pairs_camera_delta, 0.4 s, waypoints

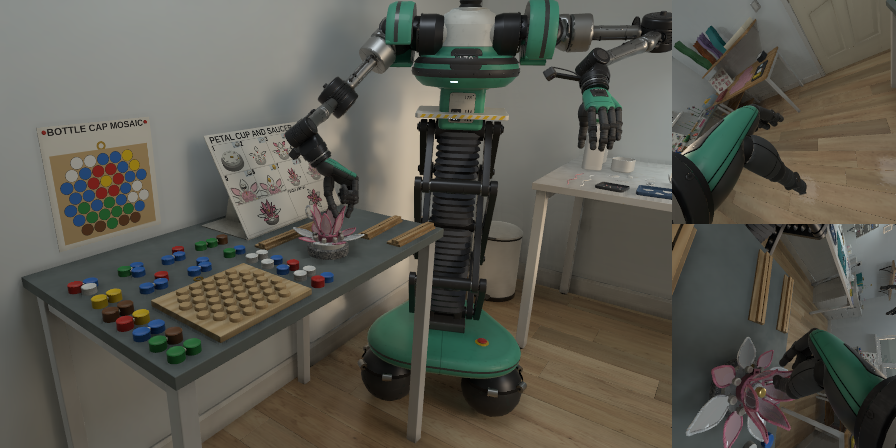R 15 -28 1252, 6 99 -10, 91 -1 42, 7, tips 15 31 124, 15 63 125, 6 43 74, -10 40 66, -21 39 59. L 596 -188 1177, -3 98 19, 18 -18 97, 96, tips 15 12 123, 21 -106 124, 4 -106 125, -13 -107 122, -28 -104 102. Base. Camera 476, 1 -95 -32

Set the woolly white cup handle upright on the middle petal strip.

R: position x=+5 y=-14 z=-3 grip=+1 thumb thumb_x=+0 thumb_y=-1 thumb_z=+0 index index_x=+0 index_y=+1 index_z=+0 middle middle_x=+0 middle_y=+0 middle_z=+0 ring ring_x=+0 ring_y=+0 ring_z=+0 little little_x=+1 little_y=+0 little_z=-1 | L: position x=+0 y=+0 z=+0 | base forward=+0 left=+0 turn_left=+0.0
